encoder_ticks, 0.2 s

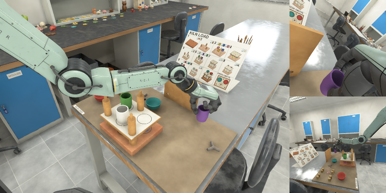R joints 24 30 60 -11 -46 15, 751 -308 116, 13 -10 -99, 81 -56 16, 44, tips 19 21 149, 31 84 150, 8 84 150, -13 48 73. Torso joints 838. Base. Camera 155 -606 645, 51 61 -60, 77 -64 0
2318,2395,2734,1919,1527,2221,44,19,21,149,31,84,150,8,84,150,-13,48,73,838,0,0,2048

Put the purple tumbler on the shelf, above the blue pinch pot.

2287,2343,2866,1843,1397,2314,29,20,32,147,30,79,149,8,78,148,-13,49,70,838,0,0,2048
